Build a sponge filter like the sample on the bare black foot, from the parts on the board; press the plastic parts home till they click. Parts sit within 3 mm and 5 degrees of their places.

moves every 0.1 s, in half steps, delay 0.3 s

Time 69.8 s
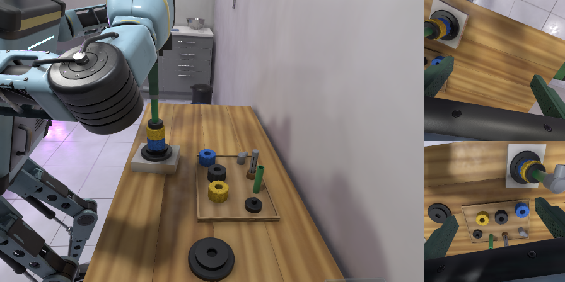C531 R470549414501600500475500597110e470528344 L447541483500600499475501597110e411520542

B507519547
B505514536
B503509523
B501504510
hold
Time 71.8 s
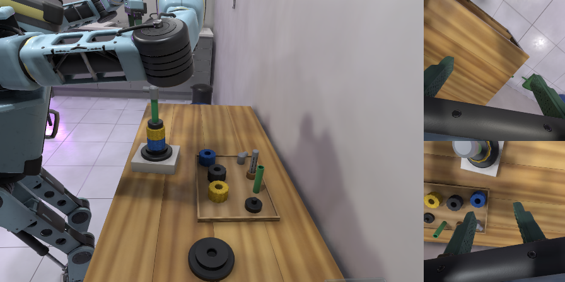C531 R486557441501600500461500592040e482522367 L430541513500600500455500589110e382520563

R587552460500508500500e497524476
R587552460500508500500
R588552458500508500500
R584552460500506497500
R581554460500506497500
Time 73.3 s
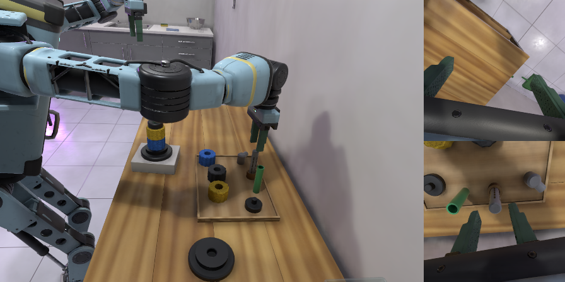C531 R541596415500600500477500597040e482539366 L430540513500600500455500589110e383520563

R500526503
R502552504
R500560503
R500548503
R499532501
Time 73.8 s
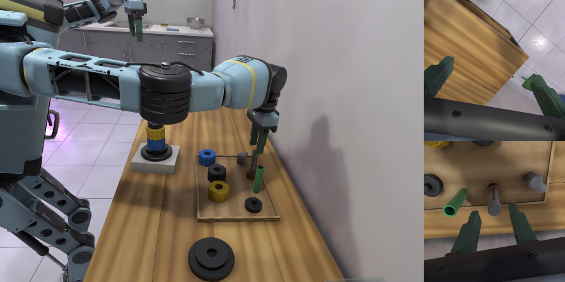C531 R541599415501600500477500597040e482539366 L430540513500600500455500589110e383520563

R500518500500500500460
R501508499
hold
R500502500
hold
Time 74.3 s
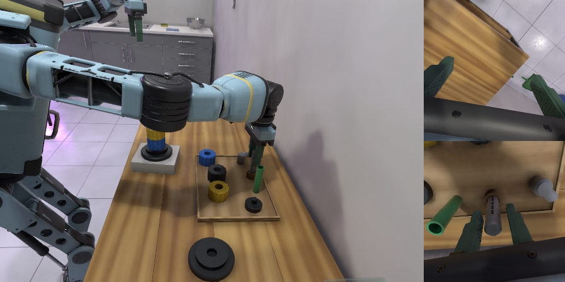C531 R542609416501600500477500597026e482545368 L430540513500600500455500589110e383520563

hold
R500482500
R503462500
R501446501
R497440503
R494436495499502499500
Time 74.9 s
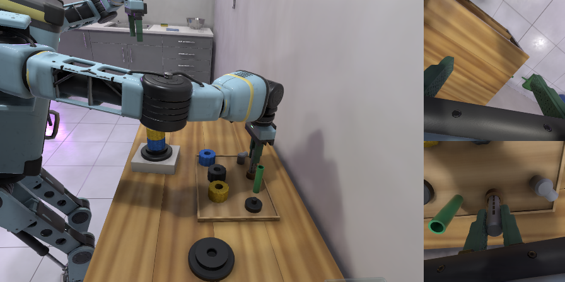C531 R542605416501600500477500597019e482543367 L430540513500600500455500589110e383520563

R494432486500504500500
R488434468500506500500
R480440450500508500500
R469458424500508500500
R461478406500508503500e468486404
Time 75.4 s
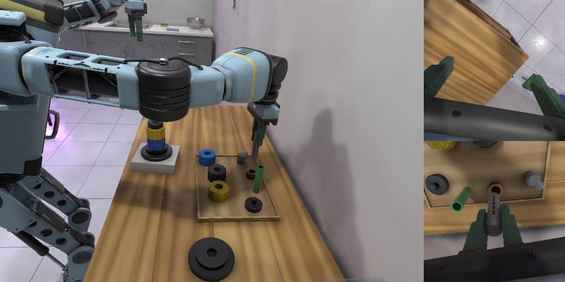C531 R540588413501600500480500598019e482536362 L430540513500600500455501589110e383520563

R459496399500508503500
R457508400501508501500
R457516400499508501500
R459514402499508501500
R457512400500508500500
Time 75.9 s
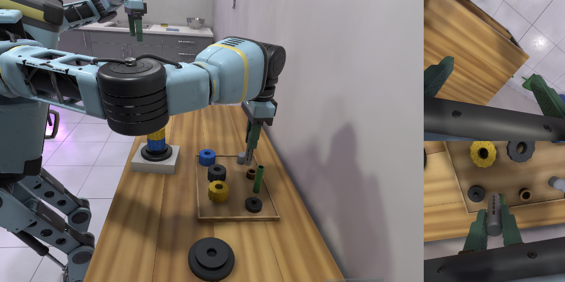C531 R530583389501600501487500599019e472533337 L430540513500600500455501589110e382520563

R456514396500508500500
R455516398500508500500
R456518399500508503500
R459524402500508503500
R465532410500508500500
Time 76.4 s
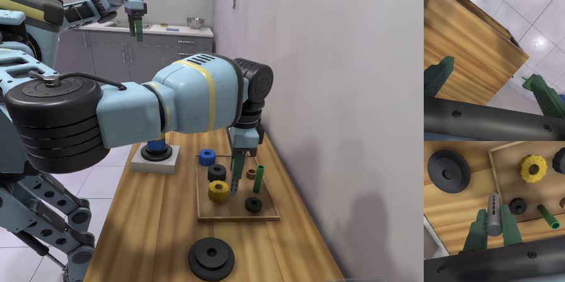C531 R518587362502600500495500600019e456534317 L430540513500600500455501589110e382520563

R472542432500506500500
R483546458500504500500
R492542482
R497532495
R500524500
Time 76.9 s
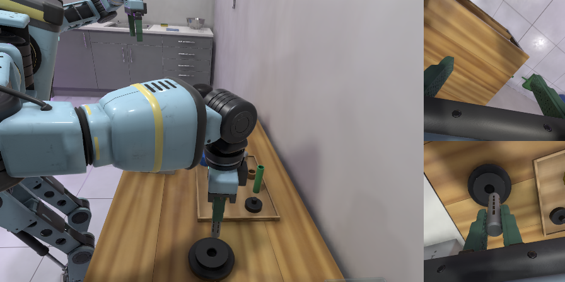C531 R510596342501600500501500600019e442533306 L430540513500600500455501589110e382520563

R501520501
hold
hold
hold
hold
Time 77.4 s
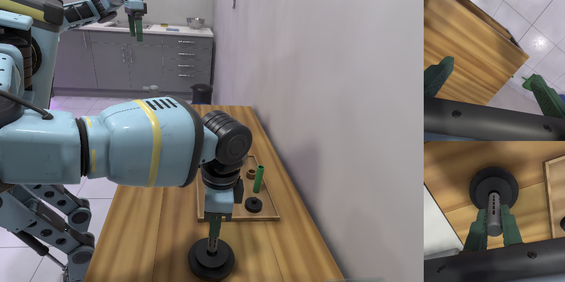C531 R510603341501600500501500600019e442534307 L430540513500600500455500589110e382520563

R499506499
R499512499
R500516497
R500516497
R499520499
R499522501
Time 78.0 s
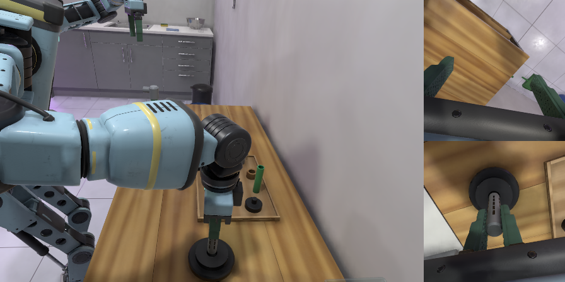C531 R510604341501600500501500600019e442534307 L430540513500600500455500589110e382520563

R500522500
R500520500
R499520499
R499518499
R497510500
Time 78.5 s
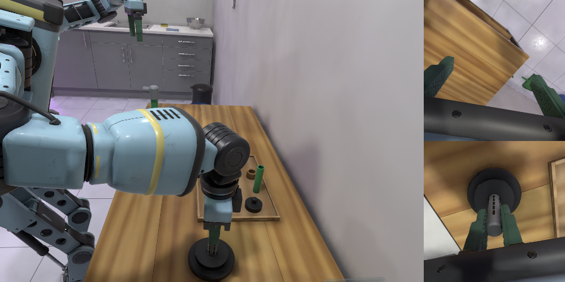C531 R510608341501600500501500600019e443534307 L430540513501600500455501589110e382520563

R497502500
R497494500
R497488500
R499486501
hold
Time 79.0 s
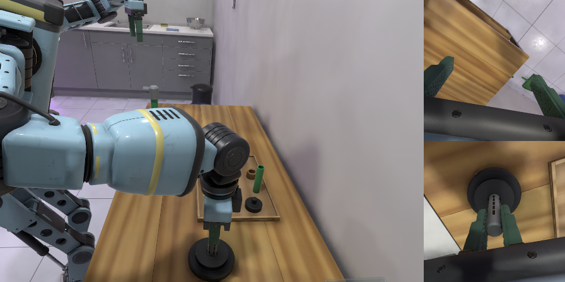C531 R510608341501600500501500600019e443534307 L430541513500600500455500589110e382520563

hold
hold
R500504500
R500508500
R499508499
R500502500500500500521
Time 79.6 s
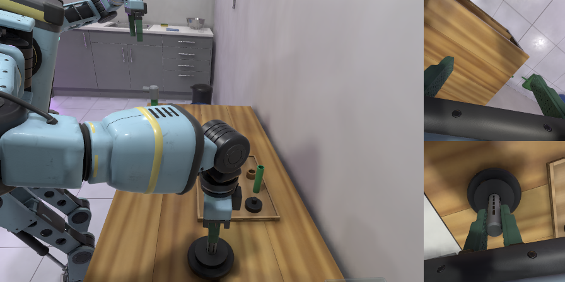C531 R509606341501600500501500600019e442534307 L430540513500600500455500589110e382520563

hold
hold
hold
hold
hold
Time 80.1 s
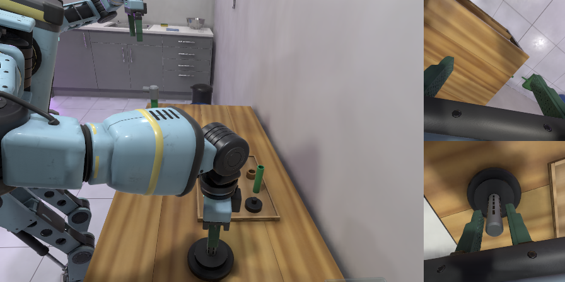C531 R509608341501600500501500600040e442534307 L430540513500600500455500589110e382520563

R499482501500502500534
R500462506
R500444518500502500500
R496438537500502500500
R498446560500502500500
R499466579499504501500
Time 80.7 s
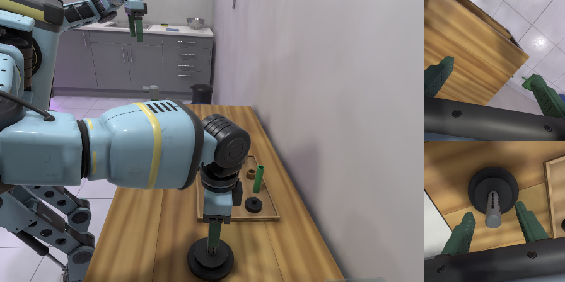C531 R509601343501600500502500600072e442534307 L430540513500600500455500589110e382520563

R498486595
R496502604500504500500e550506537
R493514607e550502540
R495520605500502500500
R492524602500504500500
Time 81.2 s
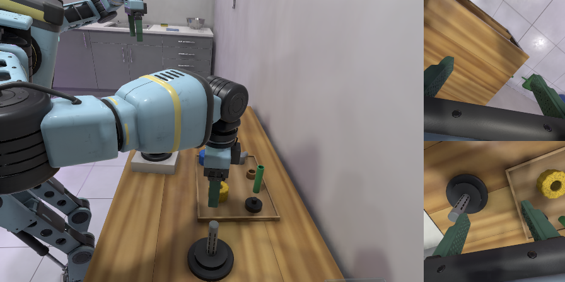C531 R509593361501600500505500600074e448535311 L430540513500600500455500589110e382520563

R492524602
R492524602501502501500
R493522604501502501500
R496520604501504499500
R496520604
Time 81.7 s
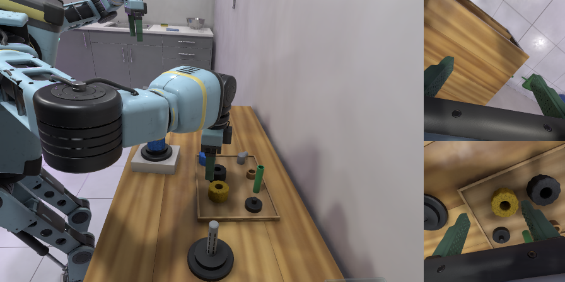C531 R507599389501600499508501600074e463537324 L430540513500600500455500589110e383520563

R496522604500502500500
R496526604500504500500e538512587
R497532596
R496532582501502499500
R497530554
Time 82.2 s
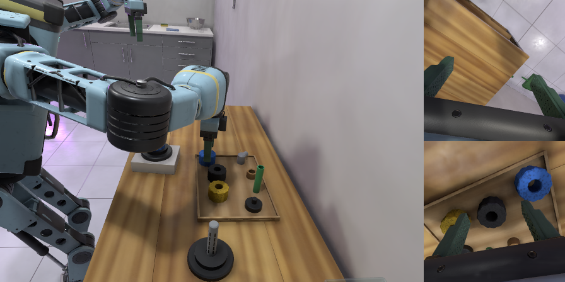C531 R506604417500600499511500599074e475541344 L430540513500600500455500589110e383520563

R499524526500502500500
R500514508
hold
R500500500
hold
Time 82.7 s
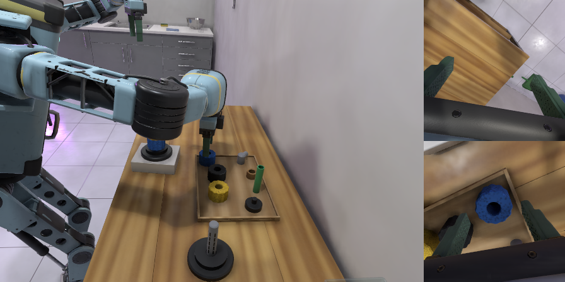C531 R505612433501600499513501599074e480546361 L430540513500600500455500589110e383520563

R501504499
R501526499
R503548500
R503546500
R501528499
hold
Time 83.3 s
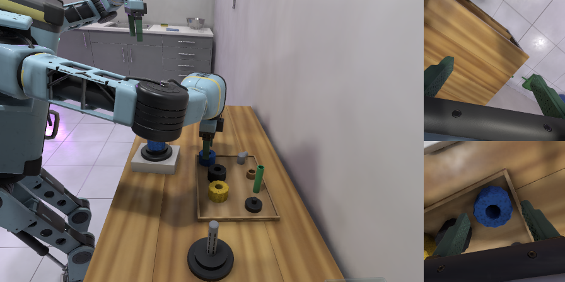C531 R505616433501600499513501599074e480547361 L430540513500600500455500589110e383520563

hold
hold
R500500500500500500460
R500502500500500500460
R499502499500500500460
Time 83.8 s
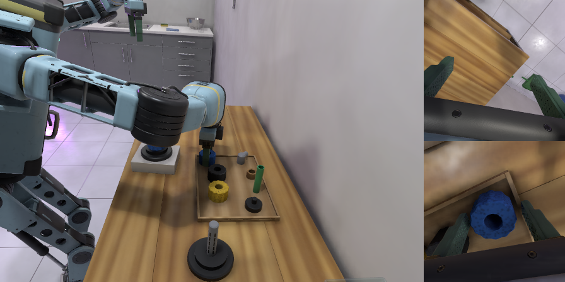C531 R505621433501600499513500599074e480550362 L430540513500600500455500589110e383520563

R497502500500500500460
R500502500501500501490
R500502500501500501490
R500502500500500500490
hold
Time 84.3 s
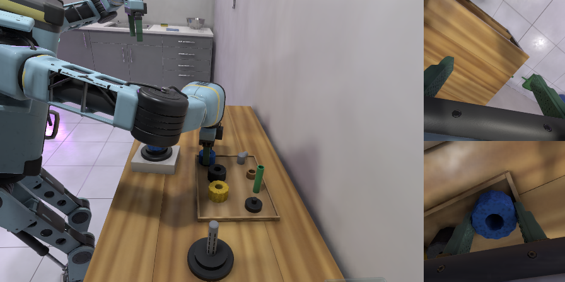C531 R505621433501600500513500599055e480550362 L430540513500600500455500589110e383520563

hold
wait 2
R500484500
R499466499
R499446489500502500500
R501436474500504500500
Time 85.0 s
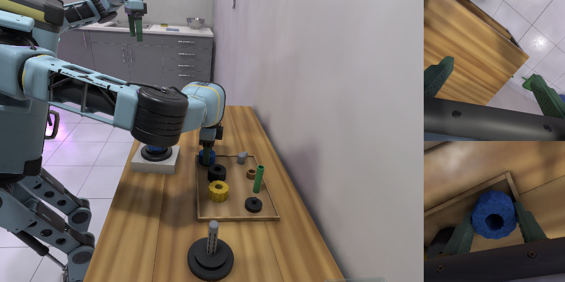C531 R505621433501600499513500599055e480550362 L430540513500600500455500589110e383520563

R506436449500504500500
R506444425500506500500
R507452408500506500500
R507460399499506501500e465472416
R508468398499506501500e461476420
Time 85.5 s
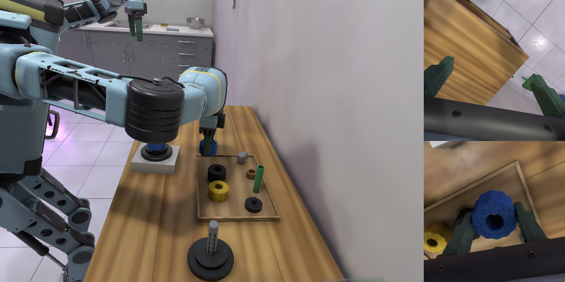C531 R506606425501600500515500599055e479544355 L430540513500600500455501589110e383520563

R505474398500506500500e457482425
R504478399500506500500
R504476399500506500500
R504476399499506501500
R504476399499506501500
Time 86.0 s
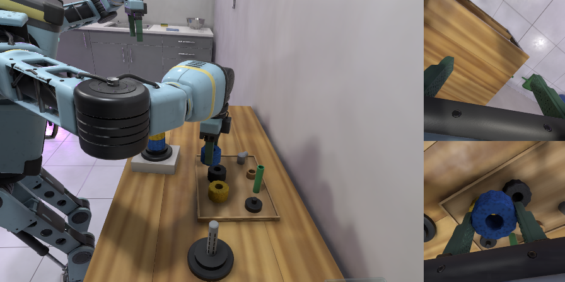C531 R507597398501600500521500598055e470538333 L430541513500600500455501589110e382520563

R504474399500506500500
R504474399500506500500
R504474399500506500500
R504476399499506501500
R504482402499506501500
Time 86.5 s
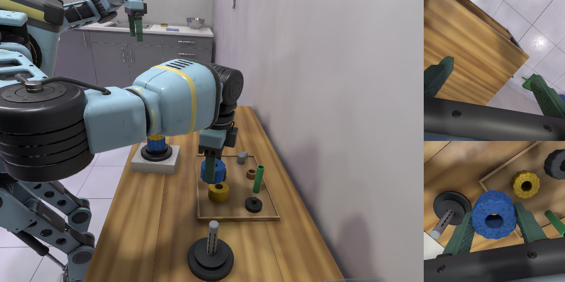C531 R508590371501600500526499596055e456535317 L430540513500600500455501589110e382520563

R505492408500506500500
R502506429
R502518453499504499500
R502524477
R501526493
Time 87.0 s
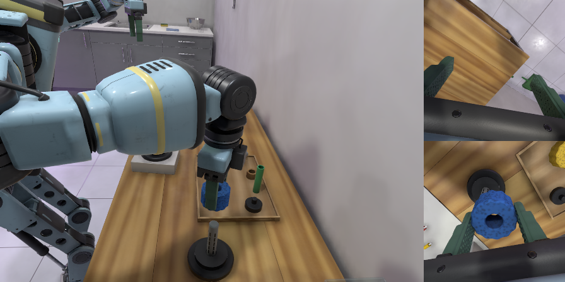C531 R509586343501600501532499595055e441533306 L430540513500600500455501589110e382520563

R500524500
R501520501
R501510501
hold
hold
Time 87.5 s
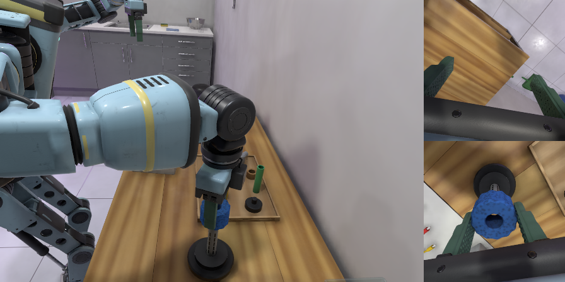C531 R509592341501600500533500594055e440533306 L430540513500600500455500589110e382520563

R500506500
R500512500
R500518500
R500522500
R500534500
R501550499
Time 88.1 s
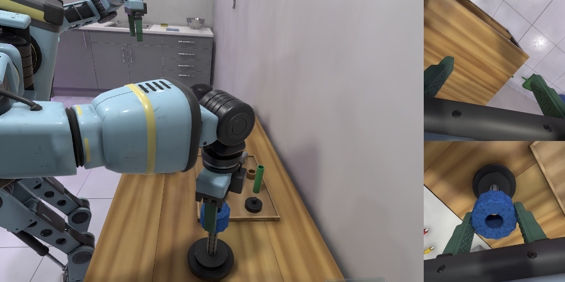C531 R510594341501600500533500594055e441533306 L430540513500600500455500589110e382520563

R500570497
R498580496
R500568497
R500546500
R500526500
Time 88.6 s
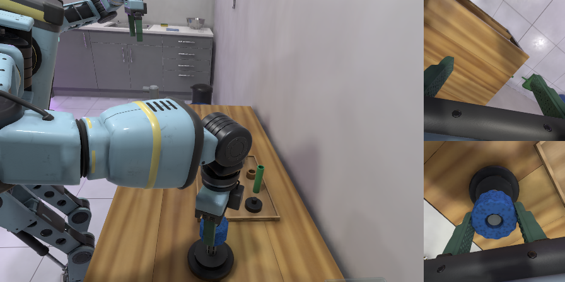C531 R510605341501600500533500594055e442534307 L430540513500600500455501589110e382520563

R500514500
R500506500
hold
hold
R500500500500500500519
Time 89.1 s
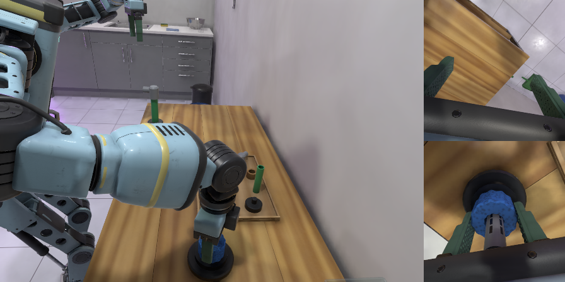C531 R509617341501600500533500594055e444536308 L430540513500600500455500589110e382520563

hold
hold
hold
hold
hold
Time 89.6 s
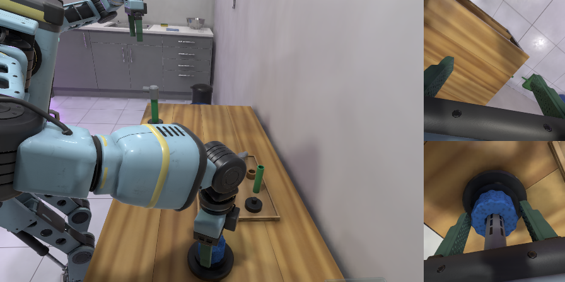C531 R509617341501600500533500594074e444536308 L430540513500600500455500589110e382520563

R500484500500502500500
R499464501500504500500
R500436500500508500500
R500416503501510501500
R501414514500510500500
R502430531499510501500
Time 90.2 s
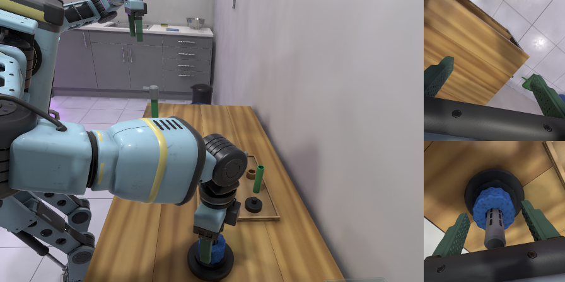C531 R509609341501600500536500593074e443535307 L430540513500600500455500589110e382520563

R504452549499510501500
R507474568500510500500
R506496583500510500500
R508514593500512500500e552502535
R507526597501512501500e552502541
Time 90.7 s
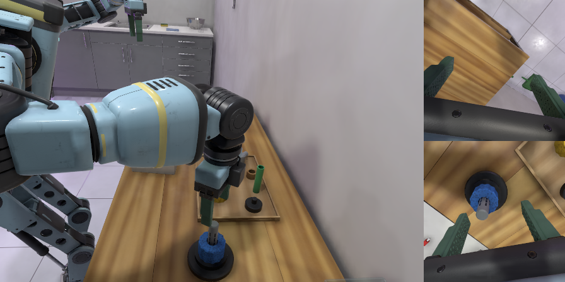C531 R510593349501600500544500590074e444534308 L430540513500600500455500589110e382520563

R508530599501512499500e555510549
R507540597500510500500e552516549
R509542592500510500500
R507548579500510500500
R504548565501510499500
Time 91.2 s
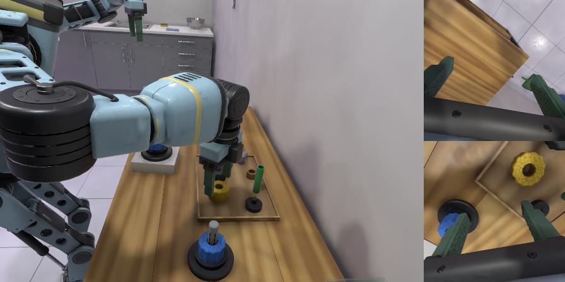C531 R512600376501600500554500584074e459536320 L430540513501600500455500589110e382520563

R502544537500508500500
R501532514500506500500
R500516503
hold
hold
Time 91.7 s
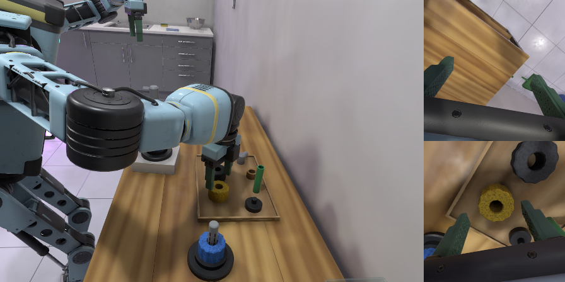C531 R513610390500600499560501580074e467540330 L430540513500600500455500589110e383521563

R501526501
R503550503
R501548501
R501528501500500500460
R500514500500500500460
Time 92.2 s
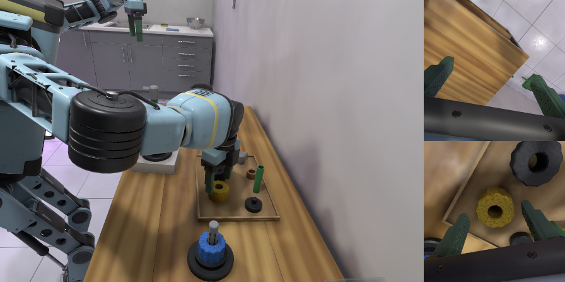C531 R513616390500600499561500579074e468542331 L430540513500600500455500589110e383520563

R500506500501500499460
R500502500501500499460
R500500500500500500490
R500500500500500500490
R500500500500500500490
